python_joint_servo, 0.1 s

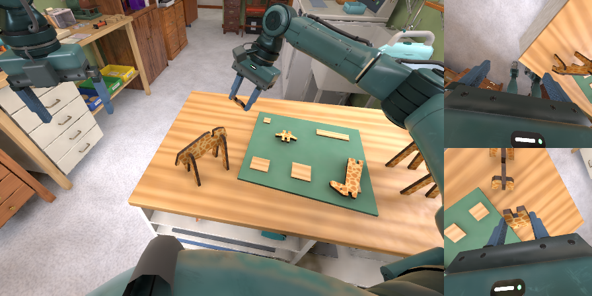R joints 83 40 -70 75 94 -88 -92, 570 -197 1025, 8 34 -94, 79 56 27, 47. L joints 101 35 -85 84 -82 103 -130, 513 182 1095, 0 0 -100, 0 -100 0, 110. Torso joints 406. Base. Camera 107 -21 1336, 68 -18 -72, -25 -97 0
right.servo_j([1.441, 0.695, -1.224, 1.317, 1.649, -1.538, -1.609])
right.gripper.move(0.047)
left.servo_j([1.770, 0.615, -1.481, 1.460, -1.428, 1.790, -2.272])
left.gripper.move(0.110)
torso.move(0.406)
base.move(0.000, 0.000, 0.000)

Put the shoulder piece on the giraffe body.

right.servo_j([1.415, 0.684, -1.172, 1.337, 1.765, -1.566, -1.504])
right.gripper.move(0.037)
